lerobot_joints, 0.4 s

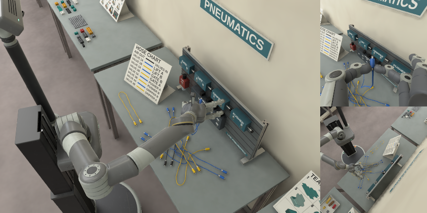R joints 79 72 92 109 -40 36 24, 681 0 462, 56 70 -45, 82 -56 14, 6, tips 0 -18 159, 30 103 172, 0 11 160, -30 103 172. Torso joints 953. Base. Camera 299 -835 1515, 14 63 -76, 97 -24 -2
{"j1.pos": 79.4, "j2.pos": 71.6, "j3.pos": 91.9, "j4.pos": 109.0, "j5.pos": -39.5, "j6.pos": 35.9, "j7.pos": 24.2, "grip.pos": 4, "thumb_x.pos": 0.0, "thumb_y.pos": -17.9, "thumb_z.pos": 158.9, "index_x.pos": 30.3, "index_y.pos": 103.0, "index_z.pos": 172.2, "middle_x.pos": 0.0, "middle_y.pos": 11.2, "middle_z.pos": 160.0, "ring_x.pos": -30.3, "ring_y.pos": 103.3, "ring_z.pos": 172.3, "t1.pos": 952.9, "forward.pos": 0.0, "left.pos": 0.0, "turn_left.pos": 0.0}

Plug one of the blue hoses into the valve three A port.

{"j1.pos": 82.6, "j2.pos": 67.5, "j3.pos": 101.4, "j4.pos": 105.7, "j5.pos": -35.8, "j6.pos": 38.4, "j7.pos": 28.9, "grip.pos": 0, "thumb_x.pos": 0.0, "thumb_y.pos": 1.1, "thumb_z.pos": 145.9, "index_x.pos": 30.3, "index_y.pos": 99.6, "index_z.pos": 174.0, "middle_x.pos": 0.0, "middle_y.pos": -15.8, "middle_z.pos": 141.0, "ring_x.pos": -30.3, "ring_y.pos": 99.0, "ring_z.pos": 174.1, "t1.pos": 953.7, "forward.pos": 0.0, "left.pos": 0.0, "turn_left.pos": 0.0}
